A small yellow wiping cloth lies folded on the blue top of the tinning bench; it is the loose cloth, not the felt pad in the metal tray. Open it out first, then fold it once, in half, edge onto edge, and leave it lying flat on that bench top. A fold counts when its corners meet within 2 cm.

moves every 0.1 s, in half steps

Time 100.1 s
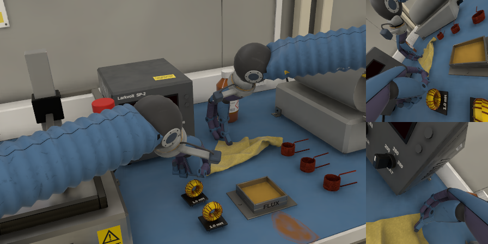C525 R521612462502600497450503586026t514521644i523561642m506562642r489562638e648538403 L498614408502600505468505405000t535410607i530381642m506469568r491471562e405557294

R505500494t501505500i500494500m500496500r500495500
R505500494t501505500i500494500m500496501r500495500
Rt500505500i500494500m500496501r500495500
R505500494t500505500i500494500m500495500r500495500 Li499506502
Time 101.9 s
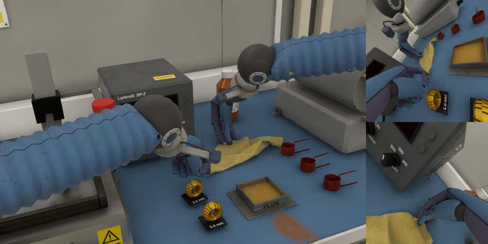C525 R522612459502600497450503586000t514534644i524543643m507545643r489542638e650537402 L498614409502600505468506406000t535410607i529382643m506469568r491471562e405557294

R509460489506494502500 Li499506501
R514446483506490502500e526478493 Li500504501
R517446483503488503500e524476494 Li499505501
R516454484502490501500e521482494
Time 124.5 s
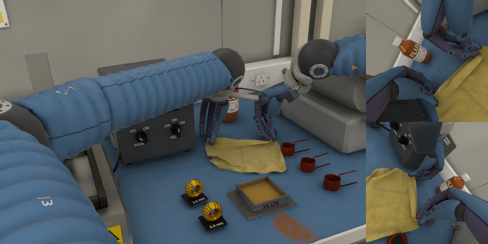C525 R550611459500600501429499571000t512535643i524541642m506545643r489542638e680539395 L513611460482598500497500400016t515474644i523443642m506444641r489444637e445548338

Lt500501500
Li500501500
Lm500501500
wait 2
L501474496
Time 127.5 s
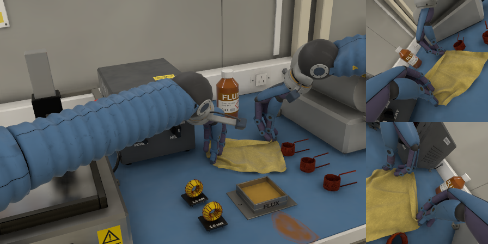C525 R550611459500600501429499571000t512535643i524541642m506545643r489542638e680539395 L513612439503599512470512405017t514473644i523441642m506441642r489441638e422557318

L485506474500484500500t501504500e491502489
L486506470500482500500t501505500
L487506469500480500500t500506500
L490506468500480500500t500507500
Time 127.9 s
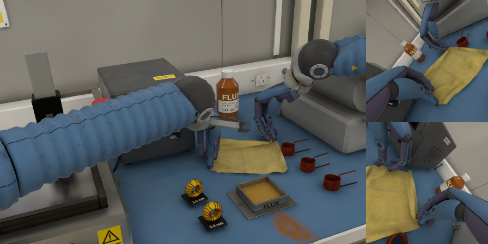C525 R550611459500600501429499571000t512535643i524541642m506545643r489542638e680539396 L510612434502599512482512402016t515472644i523441642m506441642r489441638e419557315

L493506468500480500500t500508500
L493506471500482500500
L493506474500484500500t500507500
L495506481500490500500t500507500
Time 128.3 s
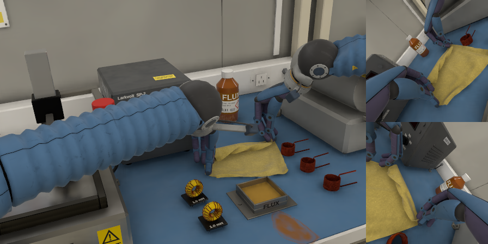C525 R550611459500600501429499571000t512535643i524541642m506545643r489542638e680539396 L508612428500599513495513401019t515475645i523441642m506441642r489441638e417558312

Lt499506500
hold
hold
L497492487496500502500
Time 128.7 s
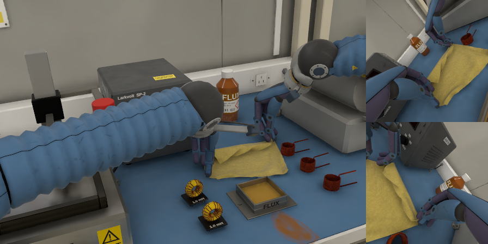C525 R550611459500600501429499571000t512535643i524541642m506545643r489542638e680539396 L508611428500599513497513401021t515477645i523441642m506441642r489441638e417558312

L498476477492500501500e500478500
L501466467484500500500t500501500
L508462460482500500500t500496500
L518474453487500500500
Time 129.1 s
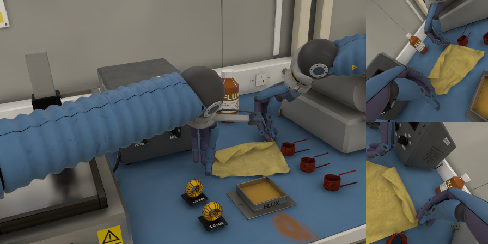C525 R550611459500600501429499571000t512535643i524541642m506545643r489542638e680539395 L509606421500600502497502400024t514480645i523441642m506441642r489441638e416552312

L524480455494500501500
L523488460t500498500
L518490469e498494499
L510494482
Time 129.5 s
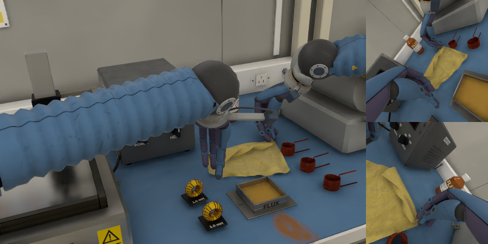C525 R550611459500600501429499571000t512535643i524541642m506545643r489542638e680539395 L513604413499600500497500400020t515476645i523441642m506441642r489441638e416550311

L504494493
hold
hold
Lt501500500i500499500
Lt518491500i502486503m500494503r500498500
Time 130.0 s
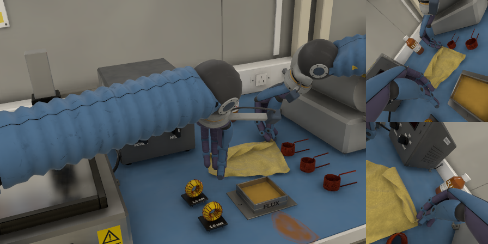C525 R550611459500600501429499571000t512535643i524541642m506545643r489542638e680539395 L514603412499600500497500400020t515476645i523441642m506441642r489441638e416549311

Lt548469490i504453501m500472509r499484505
Lt559445471i504418483m500430504r497454506
Lt539431452i502420469m498403477r495421490
Lt503436450i500450470m498422467r494425477
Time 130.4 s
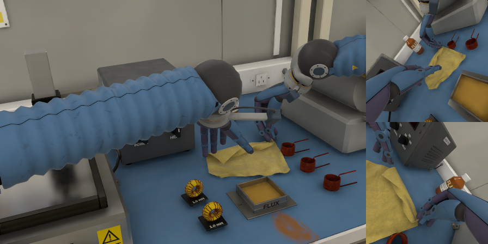C525 R550611459500600501429499571000t512535643i524541642m506545643r489542638e680539395 L514603412499600500497500400044t581410606i527350623m505352638r485374638e416549311

Lt486460468
Lt487484488i500494493m499488488
Lt491494497m500496496r499489489
L499500494m500498498
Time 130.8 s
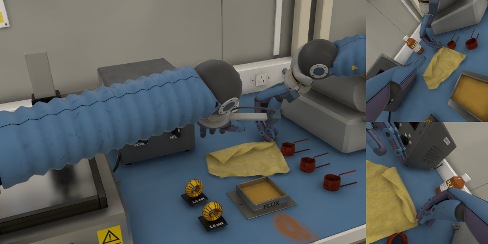C525 R550611459500600501429499571000t512535643i524541642m506545643r489542638e680539395 L514603412499600500497500400033t565381584i527340611m504328618r482341616e416549311

L503512481501498506500
L505526465500496513500
L509536455500496518500
L508538452500496518500
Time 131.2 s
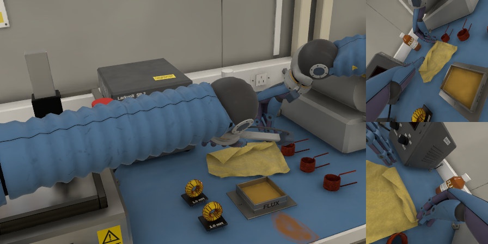C525 R550611459500600501429499571000t512535643i524541642m506545643r489542638e680539395 L515610405489599500499500400031t562380584i527339611m504328618r482338613e416550312

L506534461500498513500e509506511
L503526474501498508500
L500520487
L501520496499500502500
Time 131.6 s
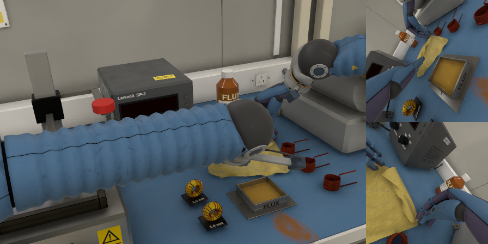C525 R550611459500600501429499571000t512535643i524541642m506545643r489542638e680539395 L515616400484599500501500400031t562380584i527339611m504328618r482338613e417551313

L498514506
L497508513
L496502520
L498498524
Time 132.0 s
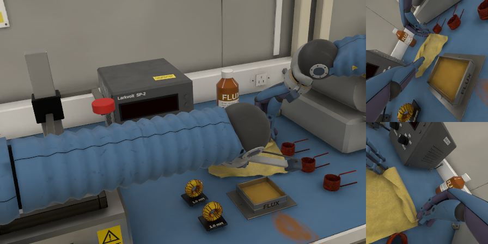C525 R550611459500600501429499571000t512535643i524541642m506545643r489542638e680539395 L515618404484599499501500400031t562380584i527339611m504328618r482338613e418553314

L498496527
L498496527
L501496530500498500500e516500518
L502496533500496500500e518498523
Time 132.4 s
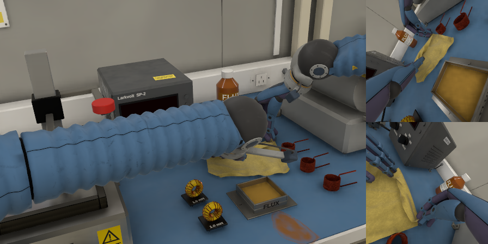C525 R550611459500600501429499571000t512535643i524541642m506545643r489542638e680539395 L515618410484599499501499400031t562380584i527339611m504328618r482338613e421553317

L503496534503496500500e520502522
L503500534503496500500
L502494535501496498500
L503498531500496500500
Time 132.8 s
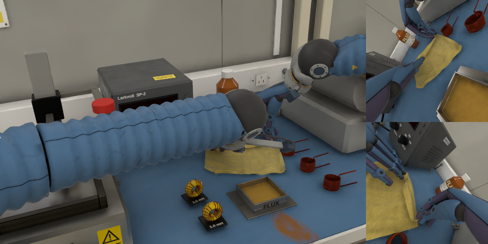C525 R550611459500600501429499571000t512535643i524541642m506545643r489542638e680539395 L516619418484599499505500400031t562380584i527339611m504328618r482338612e425553321

L502496533500496500500
L502496535502496501500
L500496534502496501500
L499496533e520500519
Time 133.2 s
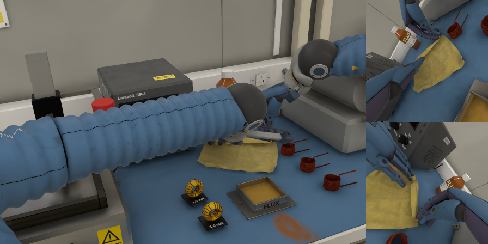C525 R550611459500600501429499571000t512535643i524541642m506545643r489542638e680539395 L516618425484599498508500400031t562380584i527339611m504328618r482338612e429554325

L499496533501498498500e519500518
L500496528501498498500
L497496516
hold
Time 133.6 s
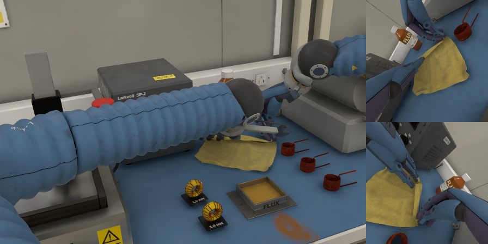C525 R550611459500600501429499571000t512535643i524541642m506545643r489542638e680539395 L516618432484599498509500400031t562380584i527339611m504328618r482338612e432553328

L498496499
hold
L500498497500498503500
L500502497499498507500
L500506497498500514500
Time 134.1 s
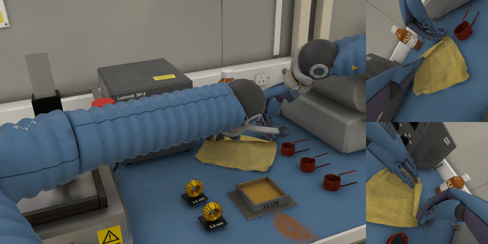C525 R550611459500600501429499571000t512535643i524541642m506545643r489542638e680539395 L516619432482598498510500400031t562380584i527339611m504328618r482338612e433553329

L501506496499502517500
L501504496499500517500
L502502491499496510500
L505500488497494503500m500501501
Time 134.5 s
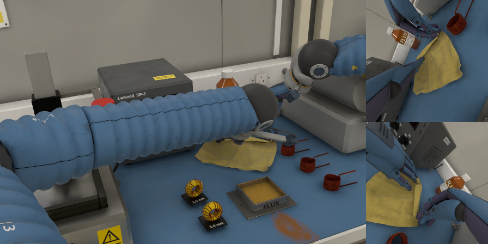C525 R550611459500600501429499571000t512535643i524541642m506545643r489542638e680539395 L516620431471596498511501401032t562380584i527339610m504327617r482338612e436551332

L511498483497488500500m500502501
L519498477500482500500m501502502e520502517
L523500472500478500500i500501502m501502502
L523498472497478500500i500502502
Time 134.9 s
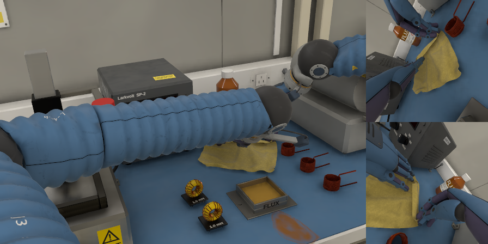C525 R550611459500600501429500571000t512535643i524541642m506545643r489542638e680539396 L519620427472596495522501403032t562380584i527338610m504327616r482338612e439551334

L523498475497480500500
L519498480498482499500i500502502m501502503
L513494487498488499500i501502502
L506490490
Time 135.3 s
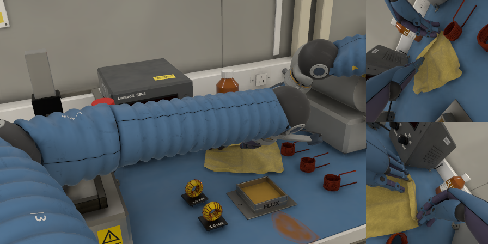C525 R550611459500600501429499571000t512535643i524541642m506545643r489542638e680539396 L523620423473596491534501406032t562380584i527339611m504327617r482338612e443552337

L504490485m500502502
L505490478i500499500
L509488474i500499499m500499499e500494500
L510484469m500498498
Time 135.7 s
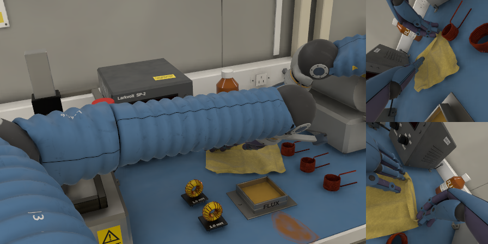C525 R550611459500600501429499571000t512535643i524541642m506545643r489542638e680539396 L525619419473596490535500406030t562380584i527339612m505329619r482338612e442551336

L510476472
L508474475
L504480485
hold
